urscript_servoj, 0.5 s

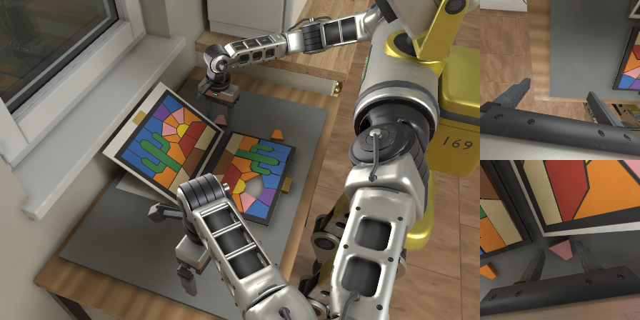R joints 49 30 -60 82 -125 91 138, 481 -173 45, 0 0 -100, 100 -10 0, 59. L joints 57 90 -68 132 -98 82 33, 296 341 170, 1 0 -100, -18 -98 0, 110. Torso joints 473. Base. Camera 132 637 839, 22 -63 -75, -94 -33 0
servoj([0.8574, 0.5243, -1.0486, 1.4360, -2.1817, 1.5883, 2.4125]) # right
rq_move(118) # right
servoj([0.9908, 1.5637, -1.1833, 2.2994, -1.7063, 1.4236, 0.5674]) # left
rq_move(0) # left
set_torso([0.473])
set_base([0.000, 0.000, 0.0000])

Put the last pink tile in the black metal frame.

servoj([0.8445, 0.5184, -1.0576, 1.4139, -2.1920, 1.5615, 2.3953]) # right
